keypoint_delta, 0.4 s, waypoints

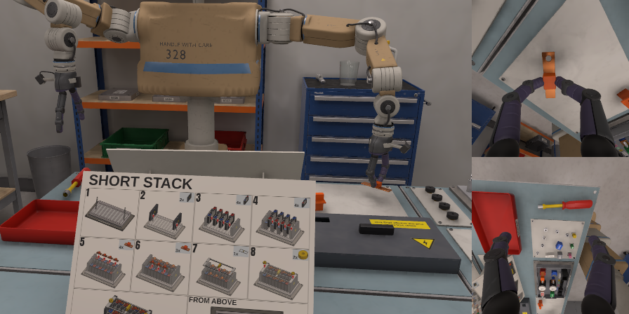R -485 311 1241, 0 100 1, 9 -1 100, 126, tips 0 -74 146, 0 74 147. L 428 483 1208, -1 100 0, -72 -1 -69, 14, tips 0 14 145, 0 -16 146. Base. Camera 537, 0 32 95, 100 -1 0

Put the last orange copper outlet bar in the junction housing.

R499500501500500499502501499t500500500i500500500 L415464504512499510488499493t500472483i500542473 B500500499
